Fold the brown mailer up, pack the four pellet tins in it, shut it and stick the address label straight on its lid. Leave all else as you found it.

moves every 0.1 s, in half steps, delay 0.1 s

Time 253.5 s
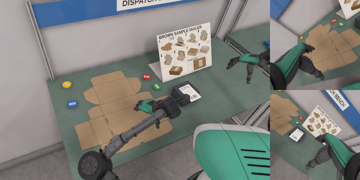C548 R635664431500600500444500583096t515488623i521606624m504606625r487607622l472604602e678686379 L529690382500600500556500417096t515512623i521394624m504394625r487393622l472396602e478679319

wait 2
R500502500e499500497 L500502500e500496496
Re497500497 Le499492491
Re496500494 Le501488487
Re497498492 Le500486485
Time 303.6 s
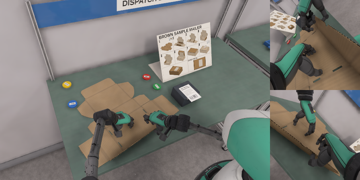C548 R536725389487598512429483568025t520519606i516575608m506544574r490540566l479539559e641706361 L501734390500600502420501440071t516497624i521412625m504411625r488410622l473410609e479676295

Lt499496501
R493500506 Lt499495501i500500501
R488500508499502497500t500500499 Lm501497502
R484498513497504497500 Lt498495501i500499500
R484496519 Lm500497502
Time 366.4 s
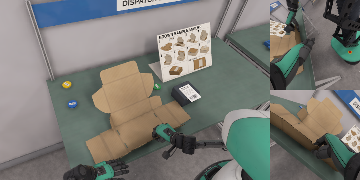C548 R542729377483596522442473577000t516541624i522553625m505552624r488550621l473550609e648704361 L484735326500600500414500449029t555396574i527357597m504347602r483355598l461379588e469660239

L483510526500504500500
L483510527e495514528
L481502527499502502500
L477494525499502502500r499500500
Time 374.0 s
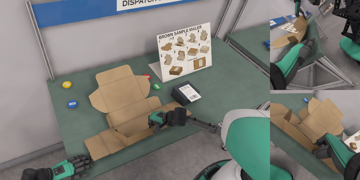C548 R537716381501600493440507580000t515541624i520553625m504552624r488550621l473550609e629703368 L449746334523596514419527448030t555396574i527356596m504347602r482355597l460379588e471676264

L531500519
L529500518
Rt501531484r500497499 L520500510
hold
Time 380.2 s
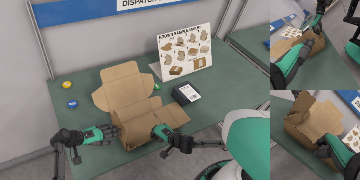C548 R540729377484597520442475577000t515541624i520553625m504552624r488550620l473550609e645704361 L476717358518598511416521449030t555396574i527356596m504346602r482355597l461379588e468670265

L499502504m500499499
L499502504499500502500
hold
L501500503
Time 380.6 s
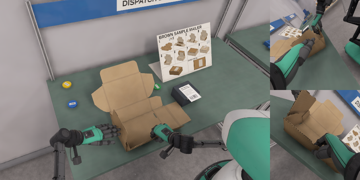C548 R540729377484597520442475577000t515541624i520553625m504552624r488550620l473550609e645704361 L475718359518598511416521449030t555396574i527356596m505345601r482355597l461379588e468670265

R499512504493500495500t501530484i499476486r501499500
R497512507488500491500
R496512509485500490500
R496510509483500489500
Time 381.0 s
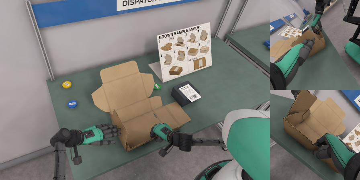C548 R539729377488598514441482579000t515540624i520552624m504551624r488550621l473550609e643705362 L476718359517598511416521449030t555396574i527356596m504346601r482355597l461379588e468670265

R496510509483498489500
R496512509485498490500 Ll500501500
R496512509484500491500
R496512509485500490500 Lm500501500l499498497
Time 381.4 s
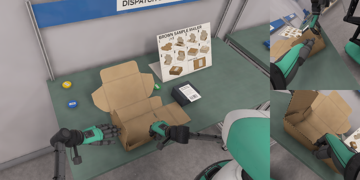C548 R539729378493600503440494580000t515540624i520552624m504551624r489550621l473550609e640704363 L476718359517598511416521449030t555396574i527356596m504346601r482355597l461381590e468670265

R496512509485500490500t501532484i499477488m500497499 Ll499496495
R496512509485500490500 Lm500501501
R497512507486500492500 Lm500501502
R497512507486498492500
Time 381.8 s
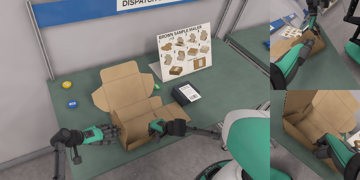C548 R538729379499600493440505580000t515540624i520552624m504551624r488550621l473550609e636704365 L476718359518598511416521449030t555396574i527356596m504347602r482355597l461380589e468670265

Lm500501501
hold
R502512501499500497500 Lm500500499
Lm500499499
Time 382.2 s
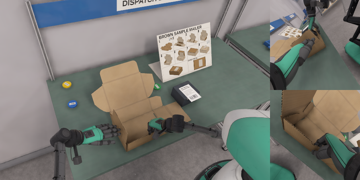C548 R538729379501599490440509580000t515540624i520552625m504551624r488550621l473550609e634704365 L476718359518598511416521449029t555396574i527356596m504348603r482355597l461380588e468670265

hold
hold
L499500502t503502501i500502502l500500499
Lt519519512i498510511m500506506r501502503
Lt522548530i496520518m500515512r502510510l501500500
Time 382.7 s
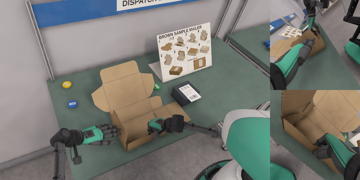C548 R538729379501599489440509580000t515540624i520552625m504551624r488550621l473550609e634704365 L475718359517598511416521449031t560399576i526359599m504348603r482355597l461381590e468670265

Lt501576545i495528522m500530518r504522518l505504505
Lt457592541i496527518m500532516r504527518l508507507
Lt445574523i498518510m500529510r503520512l508509508
Lt456544506i499511505m500520505r502516507
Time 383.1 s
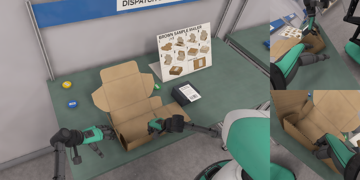C548 R538729379501599489440509580000t515540624i520552625m504551624r488550621l473550609e634704365 L475718359517598511416520449091t540493626i521390622m504384624r487382617l468388596e468670265

Lt480520497m500514502r501511504l503504504
Lt489508498m499509501l502505504
hold
hold
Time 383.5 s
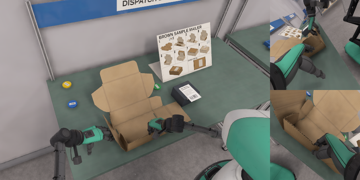C548 R538729379501599489440509580000t515540624i520552625m504551624r488550621l473550609e634704365 L476718359517598511416520449096t517512623i521394624m504399626r488393621l471394601e468670265

L500496506502502494500m500499500
L501488513506502490500m500498500
L503482519509504484500m500496500
L503482520509504484500m500496499
